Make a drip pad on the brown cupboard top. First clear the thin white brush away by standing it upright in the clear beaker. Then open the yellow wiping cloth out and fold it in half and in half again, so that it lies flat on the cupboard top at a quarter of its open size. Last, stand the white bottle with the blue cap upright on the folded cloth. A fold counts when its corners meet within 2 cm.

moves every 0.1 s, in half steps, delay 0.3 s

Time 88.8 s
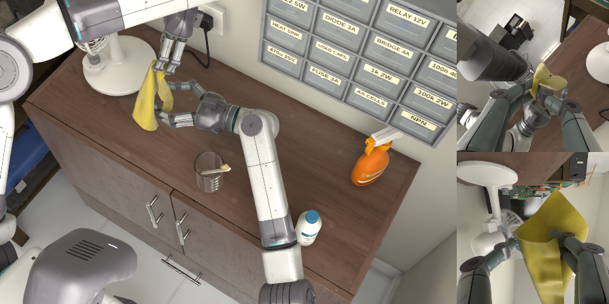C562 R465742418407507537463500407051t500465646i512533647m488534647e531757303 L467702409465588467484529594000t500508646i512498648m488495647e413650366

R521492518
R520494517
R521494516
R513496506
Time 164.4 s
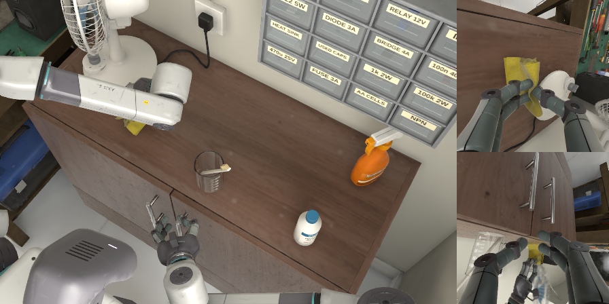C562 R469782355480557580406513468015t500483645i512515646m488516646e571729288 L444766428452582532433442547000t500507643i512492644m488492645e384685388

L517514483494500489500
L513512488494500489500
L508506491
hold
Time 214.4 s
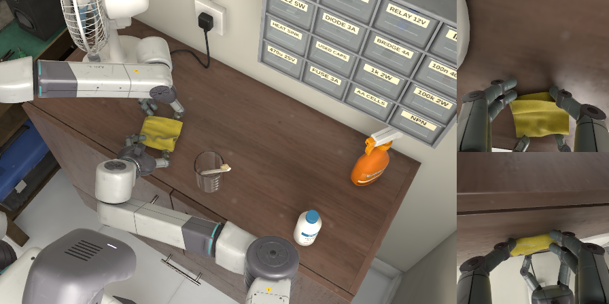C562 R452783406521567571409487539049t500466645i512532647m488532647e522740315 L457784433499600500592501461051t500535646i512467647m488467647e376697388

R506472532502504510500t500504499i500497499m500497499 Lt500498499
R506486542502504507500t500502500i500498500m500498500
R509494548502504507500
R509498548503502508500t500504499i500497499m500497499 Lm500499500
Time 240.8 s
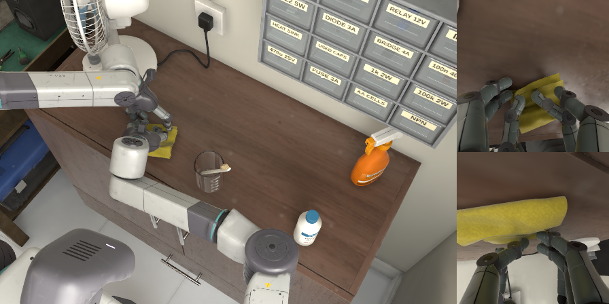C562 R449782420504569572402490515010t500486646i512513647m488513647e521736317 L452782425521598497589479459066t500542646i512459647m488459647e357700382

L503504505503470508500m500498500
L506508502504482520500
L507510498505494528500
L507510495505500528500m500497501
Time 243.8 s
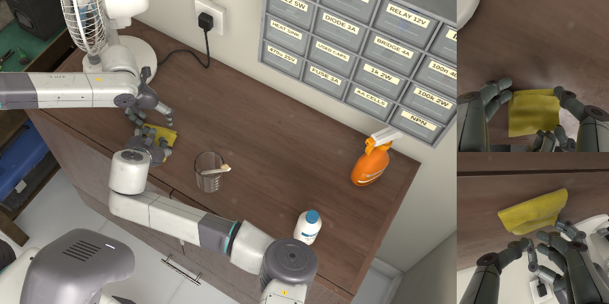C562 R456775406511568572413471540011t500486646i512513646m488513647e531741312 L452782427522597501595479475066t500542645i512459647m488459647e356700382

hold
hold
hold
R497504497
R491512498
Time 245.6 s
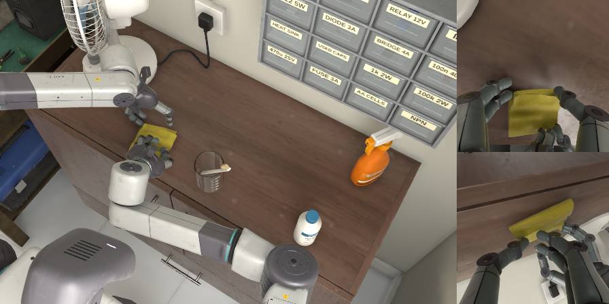C562 R456780404513568572416468544011t500486646i512514646m488513647e530743311 L452782427523597500594478475066t500542645i512459647m488459646e356700382

hold
R501500498
hold
hold
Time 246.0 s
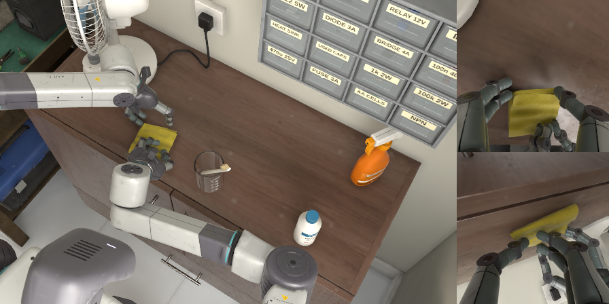C562 R456782404513568572416469544011t500486646i512514646m488513647e530744311 L452782427523597500594478475066t500542645i512459647m488459646e356700382

hold
R500488497
R501476498 Lm500499501
R502468501
R502470504
R500474506
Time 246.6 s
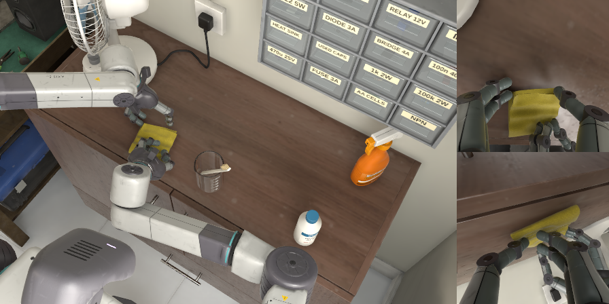C562 R456781404513568572416468544011t500486646i512514646m488513647e530744311 L452782427522597500594478475066t500542645i512459647m488459646e356700382

R502482507
Lm500498500
hold
hold
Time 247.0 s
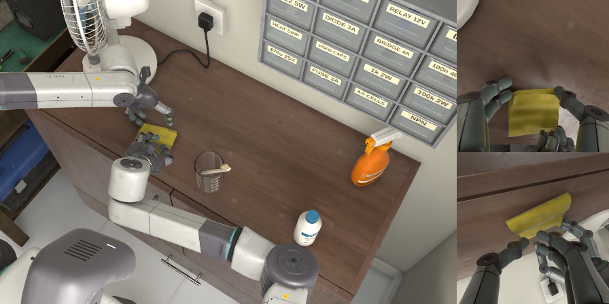C562 R456776405513568572416468544011t500486646i512514646m488513647e530742312 L452782427522597500594478475066t500542645i512459647m488459647e356700382

R499502483
R497506470
R497514473
R499520486
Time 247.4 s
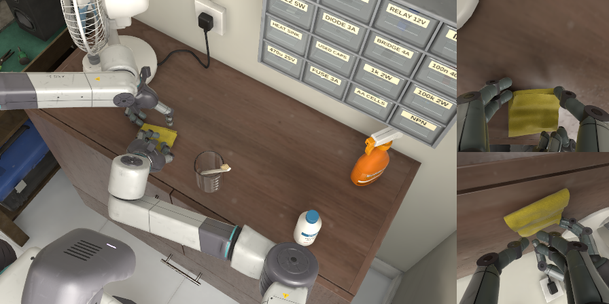C562 R457776406513568572416468544011t500486646i512514646m488513647e530742312 L452782427522597500594478475066t500542645i512459647m488459647e356700382

R500520494
R500516500e497500500
R502510504
R502504504 Lm500498500
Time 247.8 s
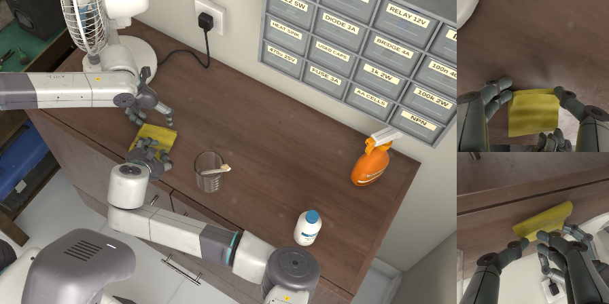C562 R456779401513568572416468544011t500486646i512514646m488513647e531745311 L452782426522597500594478475066t500542645i512459647m488459647e356700382

R502502501
hold
R501490498
R500478497
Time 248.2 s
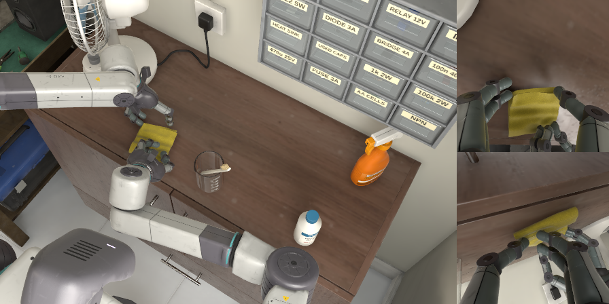C562 R456782402513568572416469544011t500486646i512514646m488513647e531744311 L452782427523597500594478475066t500542645i512459647m488459647e356700382

R500466497
R500462497
R501474498
hold
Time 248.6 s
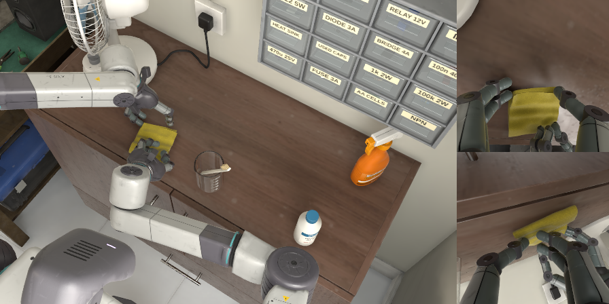C562 R456780403513568572416468544011t500486646i512514646m488513647e531743311 L452782427523597500594478475066t500542645i512459647m488459646e356700382

R500496497
hold
R500494494 Lt500503500i500497500m500495501
R501488480 L500488497t500506500i500494500m500490500
R500482463 L497476497m500489500
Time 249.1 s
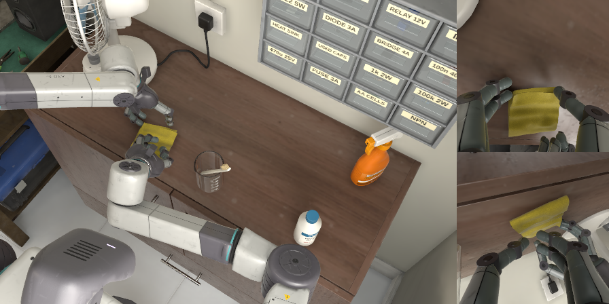C562 R456776403513568572416468544011t500486646i512514646m488513647e531742312 L452782427523597500594478475066t500542645i512459647m488459646e356700382

R502484440 L498464499m500493500
R505488422e527508484 L500460497m500501500
R509494407e534512479 L500460497
R516496400e538516475 L501462498m500503500
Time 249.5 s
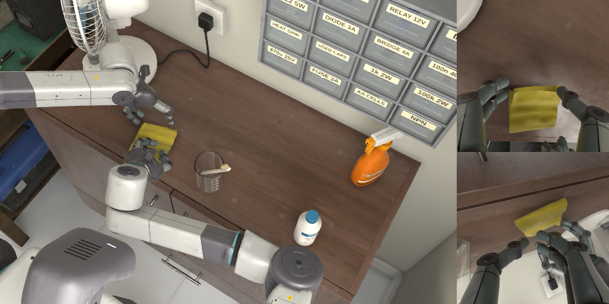C562 R456773398512568572416468544011t500486646i512514646m488513647e532743311 L452779426523597500594478475078t500547645i512454647m488450647e356699381

R526502398e543520466 L501476498m500502500
R534504403500502500500e546516463 L501488498
R538504408e547514461
R535504414e544514462
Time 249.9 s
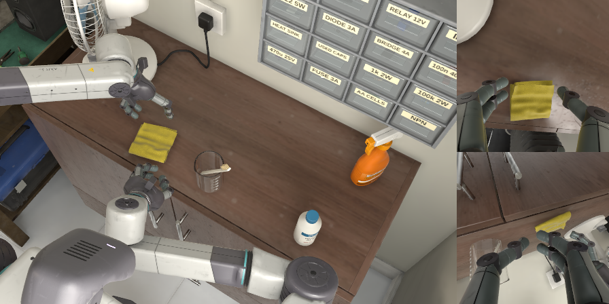C562 R459773376512568573416468544011t500486646i512514646m488513647e542746304 L452772427523597501594478475078t500548645i512454647m488452647e355698380

R528504431e533510468
R521502452e524506478
R511500472
hold
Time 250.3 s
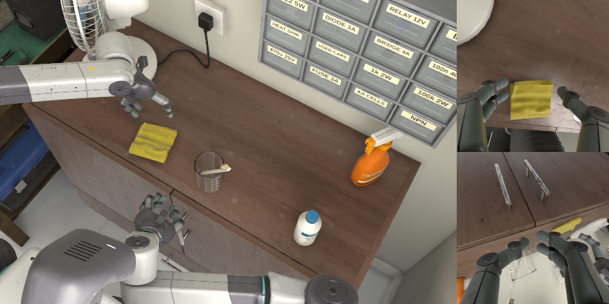C562 R466774359512568573416468544011t500486646i512514646m488513647e551749297 L452771427523597500594478475077t500548645i512454647m488453647e355697380

hold
hold
L507496495499508504500
L511494494496516510500
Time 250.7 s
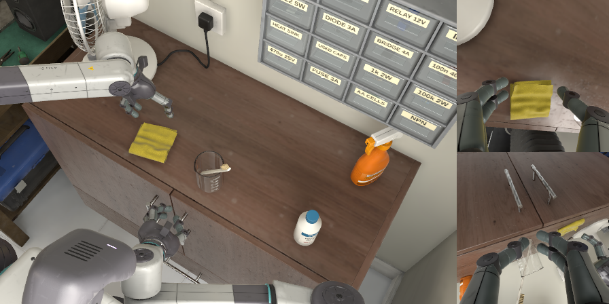C562 R468774356513568572416468545011t500486646i512514646m488513647e552750296 L452772427523597500594478475077t500548645i512454647m488453647e355698380

R501498498 L517494493496526517500
L522494493494534522500e571480528
L529494491492544527500e590480531
L533492489491552532500e607480529
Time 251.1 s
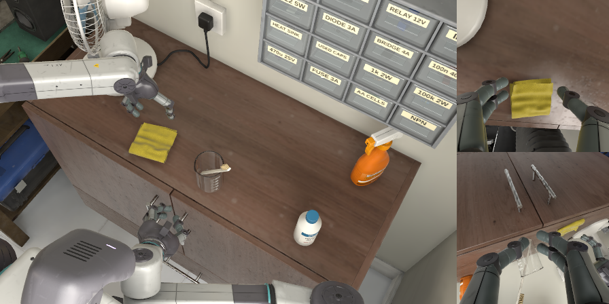C562 R468774356513568572416468545011t500486646i512514646m488513647e552750296 L453771426516599496593484466077t500548645i512453647m488453647e360696383

L536496486488560538500
L539494486490562539500
L540496484489562540500
L540496484489564540500
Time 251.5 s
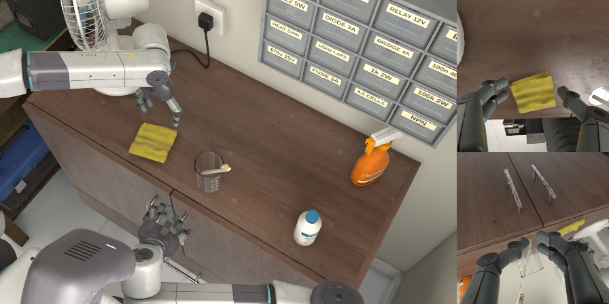C562 R468774356513568572416468545011t500486646i512514646m488513647e552749295 L459771424491599488576499435077t500548645i512453647m488453647e380692389

L533502486490562539500e619508495
L529512485490562539500e611512488
L526518485490562539500
L523522486490560536500
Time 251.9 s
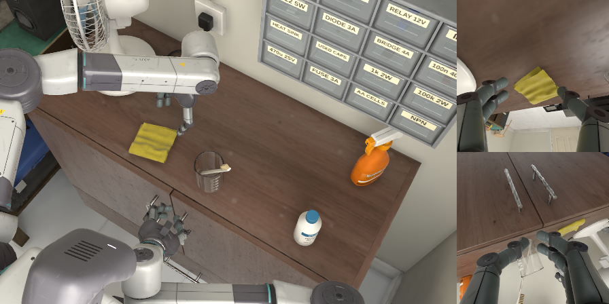C562 R468774356513568572416468545011t500486646i512514646m488513647e552749295 L466771422459591492539509408077t500548645i512453647m488453647e404692390

L519520487491552532500
L515518489492544527500
L511514491494536522500
L509514492496528517500
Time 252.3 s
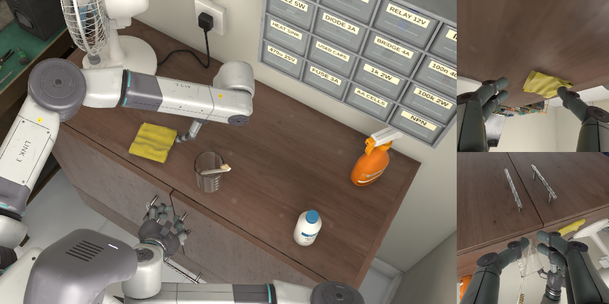C562 R468774356513568572416468545011t500486646i512514646m488513647e552749296 L470775420438578506499507400077t500548645i512453647m488453647e418695387

L505520494498516511500e530516489
L503526497499508504500e523516491
L500516500e514512496
L498502499500502500500e507508498
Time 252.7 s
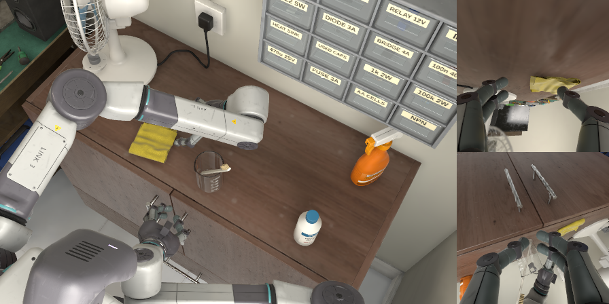C562 R468774356513568572416468545011t500486646i512514646m488513647e552749296 L473779419429568519474500403077t500548645i512453647m488453647e428700384

L498498496
hold
L500492497
L500472497498502499500
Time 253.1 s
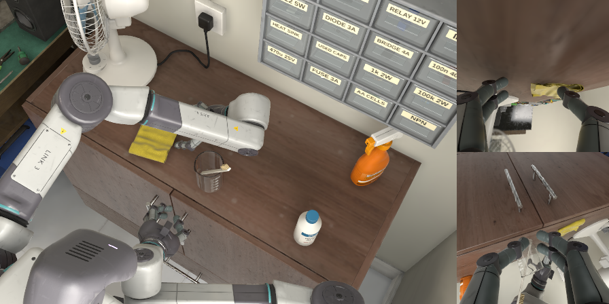C562 R468774356513568572416468545011t500486646i512514646m488513647e552750296 L473782419429568520472499404077t500548645i512453647m488453647e429701384

L501446496498508499500
L501424490494518498500
L499414480490528496500
L498410472485542493500e452434503
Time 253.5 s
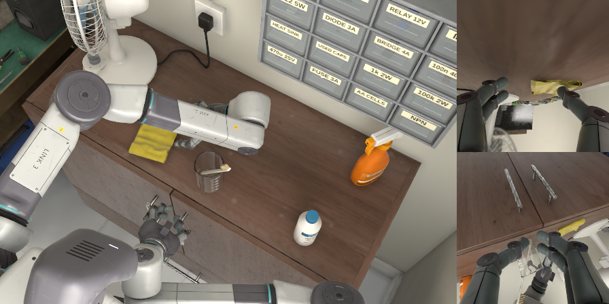C562 R468774356513568572416468545011t500486646i512514646m488513647e552750296 L473776419430568521470499405077t500548645i512453647m488453647e428698384

L502412464482552493500e446428498
L515414452480558493500e455420487
L530420441478562492500e466432484
L548430433478558492500e482450484
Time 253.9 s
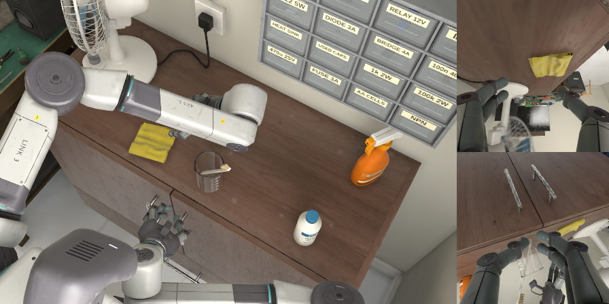C562 R468774356513568572416468545011t500486646i512514646m488513647e552749296 L474759414441574533444493417077t500548645i512453647m488453647e417684385

L560444428480554493500e495470488
L567452426482552493500
L569456427482550493500
L572458427482548493500
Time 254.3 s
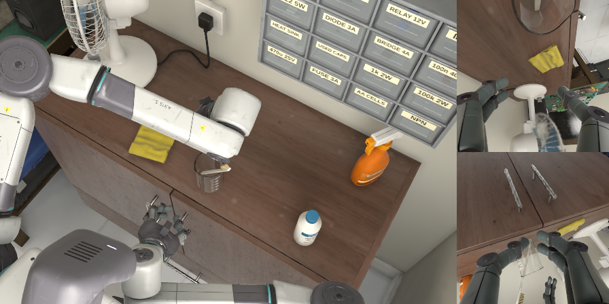C562 R468774356513568572416468545011t500486646i512514646m488513647e552749295 L483745402462582542415487449077t500548645i512453647m488453647e412672382

L571466424482546493500e526496491
L571478424484542494500e536498489
L576490425487538494500e542504489
L577502427487534494500e553512488
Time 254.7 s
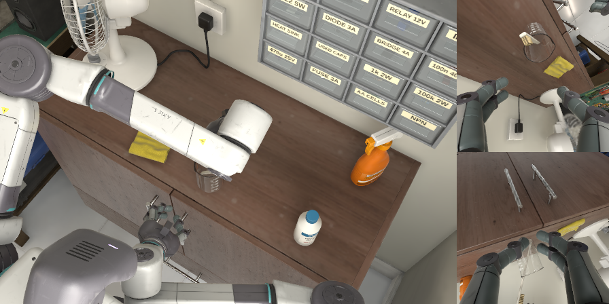C562 R468774356513568572416468545011t500486646i512514646m488513647e552750296 L498738387481589542402487484077t500548645i512453647m488453647e415670380

L576510428488530495500e557518486
L578512425490530494500e561522484
L576520425491528495500e563538489
L577514427491528495500e560534483
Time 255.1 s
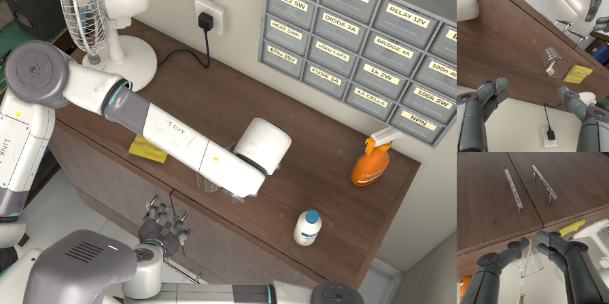C562 R468774356513568573416468545011t500486646i512514646m488513647e552749295 L515737371495593536401491510077t500548645i512453647m488453647e426671377

L574518427490528496500e562532477
Re504498498 L573514431490526494500e558524473
L566514433491524495500
R498496499500500500500 L552508447494520495500
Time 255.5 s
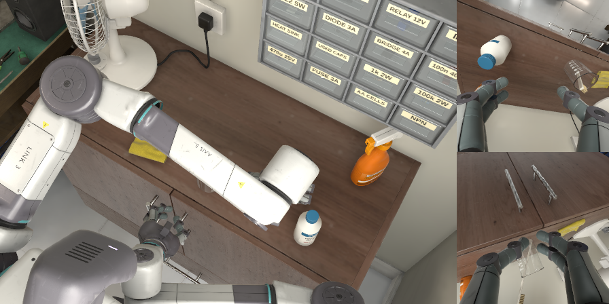C562 R468774356513568572416468545011t500486646i512514646m488513647e552750296 L531742356504595530405495531077t500548645i512453647m488453647e439677373

L536508462495514496500
L519504482497508497500
hold
hold
